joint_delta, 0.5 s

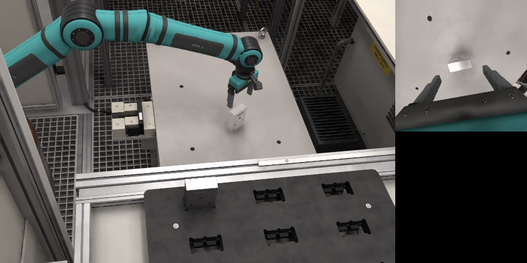R joints -1 50 59 0 70 -124, 1082 9 621, 1 -1 -100, -82 -57 0, 98. Camera 684 -1109 1795, 14 63 -76, 99 -15 6

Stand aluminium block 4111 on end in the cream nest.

R499510510501479501500
